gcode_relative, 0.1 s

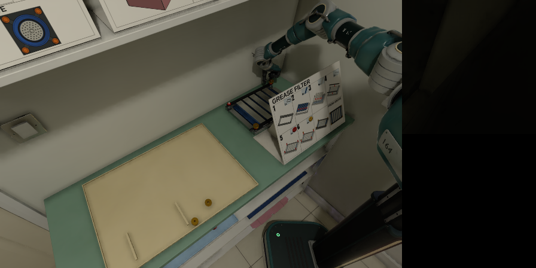R 197 -756 906, -1 0 -100, -76 -65 1, 14, tips 15 26 125, 15 68 126, 7 43 74, -10 40 66, -21 39 59. Base. Camera 479 274 1649, 8 -65 -76, -100 -4 -7

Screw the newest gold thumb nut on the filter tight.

G91 G1 X-1.0 Y-0.2 Z0.1 A0.1 B-0.4 C4.6 S14.2
